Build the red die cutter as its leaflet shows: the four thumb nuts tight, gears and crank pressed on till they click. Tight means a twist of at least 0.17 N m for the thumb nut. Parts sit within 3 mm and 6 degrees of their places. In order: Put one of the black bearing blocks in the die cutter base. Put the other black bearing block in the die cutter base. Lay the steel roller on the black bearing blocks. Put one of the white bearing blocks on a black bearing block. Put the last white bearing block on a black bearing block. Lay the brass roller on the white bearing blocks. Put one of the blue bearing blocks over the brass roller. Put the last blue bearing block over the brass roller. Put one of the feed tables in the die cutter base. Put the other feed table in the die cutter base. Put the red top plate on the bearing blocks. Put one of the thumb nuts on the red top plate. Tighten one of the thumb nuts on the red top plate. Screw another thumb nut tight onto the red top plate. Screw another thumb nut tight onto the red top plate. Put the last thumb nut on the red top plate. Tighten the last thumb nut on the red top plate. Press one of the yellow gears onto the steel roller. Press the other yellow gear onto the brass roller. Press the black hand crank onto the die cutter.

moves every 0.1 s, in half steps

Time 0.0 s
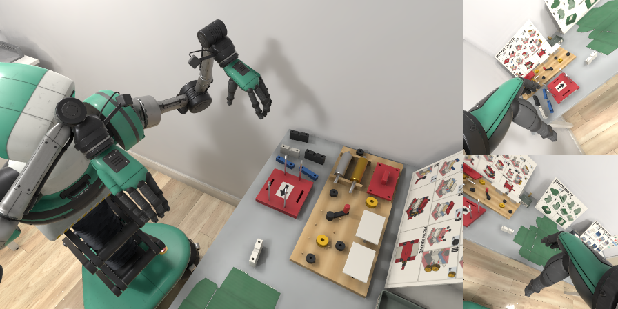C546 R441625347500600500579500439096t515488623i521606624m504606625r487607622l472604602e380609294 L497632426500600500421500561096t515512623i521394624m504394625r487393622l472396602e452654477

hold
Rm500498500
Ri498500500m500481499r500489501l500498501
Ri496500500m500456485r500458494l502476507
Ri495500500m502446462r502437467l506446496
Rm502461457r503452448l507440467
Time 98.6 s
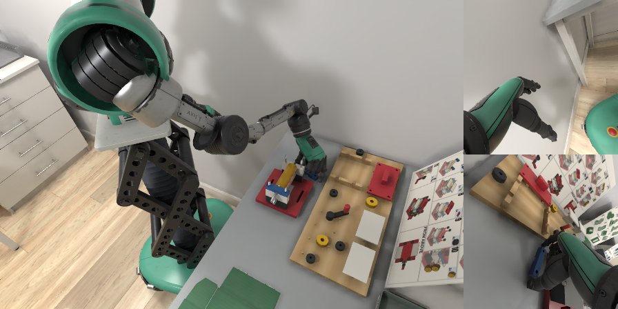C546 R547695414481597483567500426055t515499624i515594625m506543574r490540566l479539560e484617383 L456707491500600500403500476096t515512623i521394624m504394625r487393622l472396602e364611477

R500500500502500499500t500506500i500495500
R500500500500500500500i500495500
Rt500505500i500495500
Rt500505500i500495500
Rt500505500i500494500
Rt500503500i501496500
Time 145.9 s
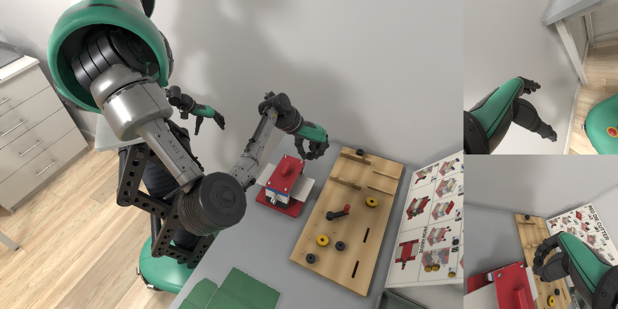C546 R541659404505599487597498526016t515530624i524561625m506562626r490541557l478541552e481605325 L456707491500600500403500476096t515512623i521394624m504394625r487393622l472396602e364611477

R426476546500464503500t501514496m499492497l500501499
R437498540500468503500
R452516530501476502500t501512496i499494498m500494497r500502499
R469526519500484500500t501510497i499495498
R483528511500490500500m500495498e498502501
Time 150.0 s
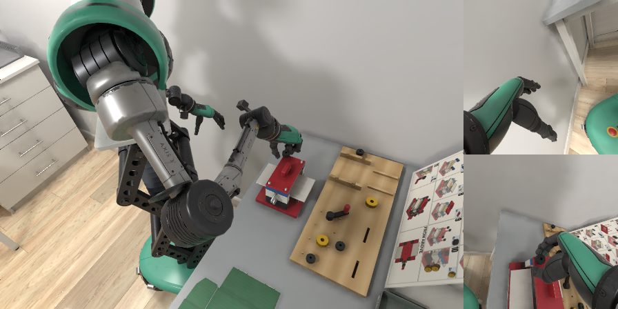C546 R526666410500600501588499548028t516526624i524569625m506569626r490540566l479539559e476601318 L456707491500600500403500476096t515512623i521394624m504394625r487393622l472396602e364611477

R539502497e516498510
R504500548
R469500570
R454498544
R461496503t508507500
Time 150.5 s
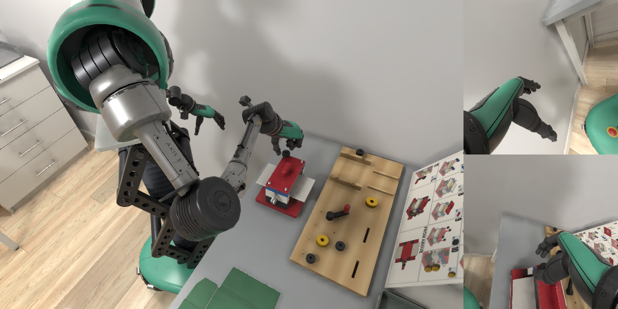C546 R525666417500600501588500548028t513524625i524567625m507568626r490540566l479539559e478606324 L456707491500600500403500476096t515512623i521394624m504394625r487393622l472396602e364611476

R496500452t502502500
R529500431
R545502454
R540502499
R504500548
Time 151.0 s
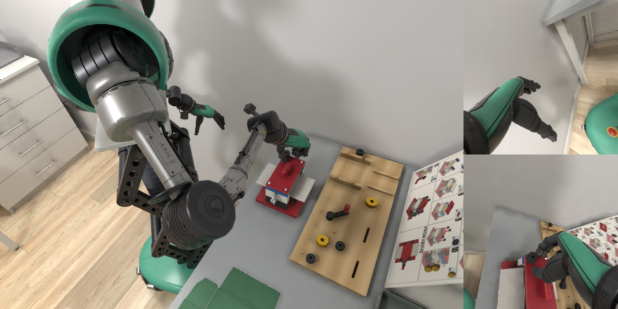C546 R530666408500600501588500548026t516526625i524568625m507568626r490540566l479539559e477601319 L456707491500600500403500476096t515512623i521394624m504394625r487393622l472396602e364611477

R469498570
R452498546e500522523
R460498501t507507499
R497500451t501502499
R532500431
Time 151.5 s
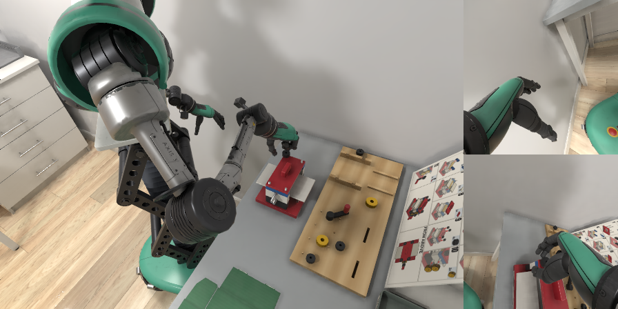C546 R523666414500600501588499548027t516526624i524567625m507570626r490540566l479539559e476604320 L456707492500600500403500476096t515512623i521394624m504394625r487393622l472396602e364611477

R547500453
R540500496i499498500
R504500548
R467500572
R453498547
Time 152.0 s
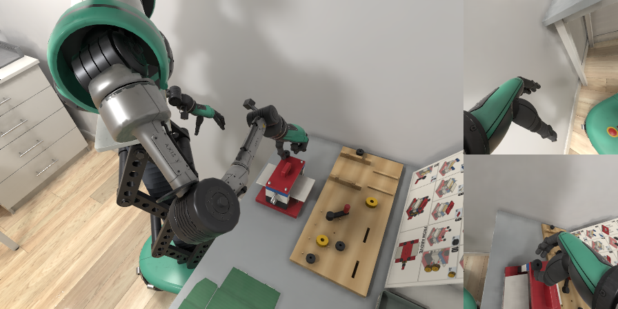C546 R528667415499600500588500548032t509520624i524568626m507568626r490540566l479539559e478605323 L456707491500600500403500476096t515512623i521394624m504394625r487393622l472396602e364611477

R463498501t507507500
R496500452t502502500
R531500430e497452454
R547502453t499500500
R539502497
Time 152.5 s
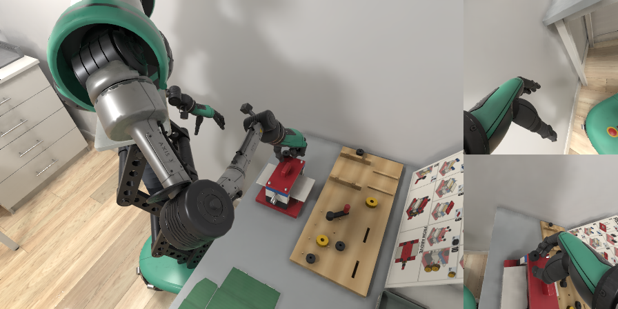C546 R528666407500600500588500548027t515526624i524569626m507568626r490540566l479539559e477600317 L456707491500600500403500476096t515512623i521394624m504394625r487393622l472396602e364611477

R504500548
R468500569
R454498544
R461498503t508506500
R497502454t502502500
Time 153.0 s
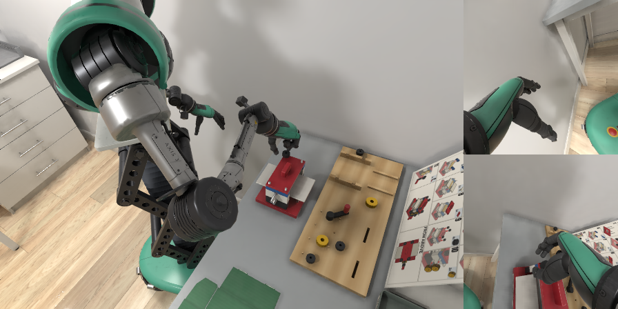C546 R523666416500600500588500548027t515526624i524568626m507568626r490540566l479539559e477606322 L456707491500600500403500476096t515512623i521394624m504394625r487393622l472396602e364611477

R531502432
R545502454m499497499
R539502497
R504498548e520524538
R469498570
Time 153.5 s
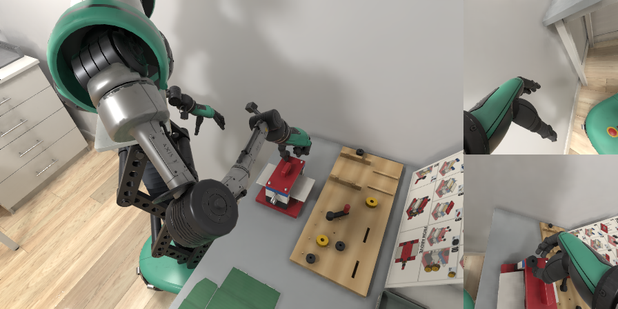C546 R530667411500600500588500548028t511525624i524568626m506567625r490540566l479539559e478603321 L456707491500600500403500476096t515512623i521394624m504394625r487393622l472396602e364611476

R453496547t504501500
R461498503t507507500
R497500451t501502500
R531500430
R548502454
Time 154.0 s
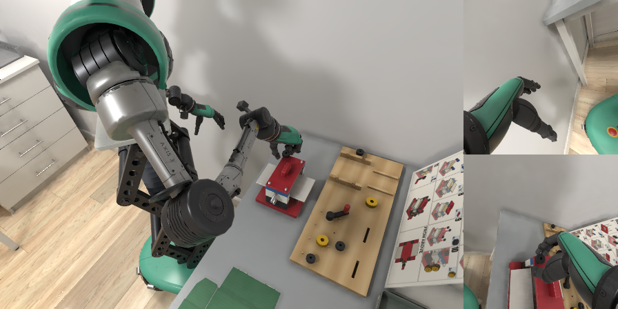C546 R526666410500600501588499548028t515526625i524570626m507570626r490540566l479539559e476601318 L456707491500600500403500476096t515512623i521394624m504394625r487393622l472396602e364611477

R540502499
R504498548
R468500569
R453498547e500522523
R459498509t508507500
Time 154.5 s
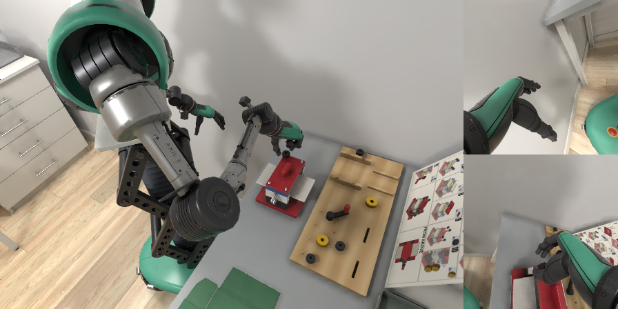C546 R525667417500600500588500548028t513524625i524568626m506567625r490540566l479539559e478606324 L456707491500600500403500476096t515512623i521394624m504394625r487393622l472396602e364611476

R476500489t502502500
hold
hold
hold
R521498465
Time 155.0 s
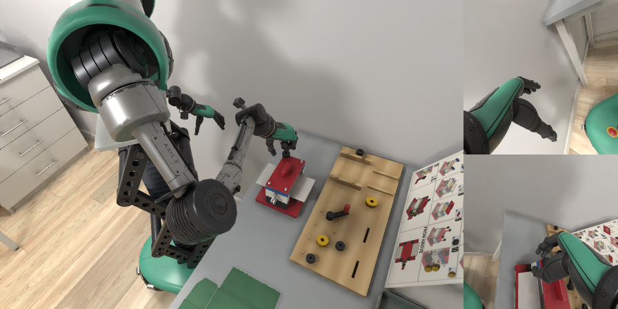C546 R522667416500600500588500548026t516526625i524568626m506567625r490540566l479539559e477605322 L456707491500600500403500476096t515512623i521394624m504394625r487393622l472396602e364611477

R543498435
R548500452
R538500496
R505500545
R468502569
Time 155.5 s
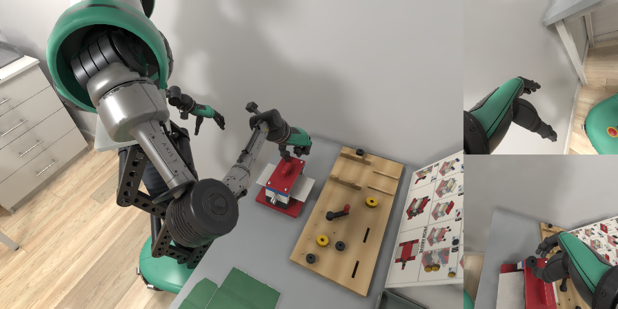C546 R530667411500600500588500548028t512525625i524568626m506567625r490540566l479539559e478603321 L456707491500600500403500476096t515512623i521394624m504394625r487393622l472396602e364611477

R452498546
R460498504t508507499
R494502454t502502499e490470462
R529502431e497454454
R547502453t499499500
